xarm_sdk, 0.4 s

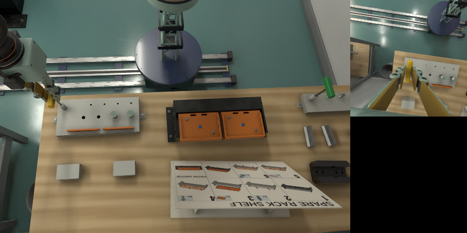R 640 -449 148, 0 0 -100, 0 100 0, 22. Base. Camera 977 -108 871, -32 8 -94, 7 100 6
arm.set_servo_cartesian([639.9, -449.2, 148.2, -179.9, 0.0, -179.8])
arm.set_gripper_position(107)
base.move(0.0, 0.0, 0.0)

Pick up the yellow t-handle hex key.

arm.set_servo_cartesian([639.8, -448.2, 157.1, -179.9, 0.0, -179.9])
arm.set_gripper_position(0)
base.move(0.0, -0.1, 0.0)
